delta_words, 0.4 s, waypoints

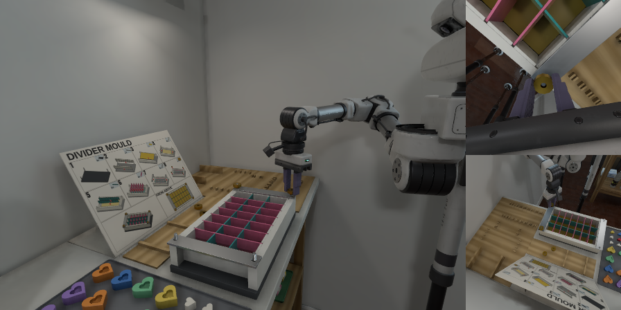R 178 302 755, 0 100 0, -55 0 84, 27. Base. Camera 397, -1 24 97, 100 3 0

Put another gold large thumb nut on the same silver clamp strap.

R right 0 cw 49 close 6
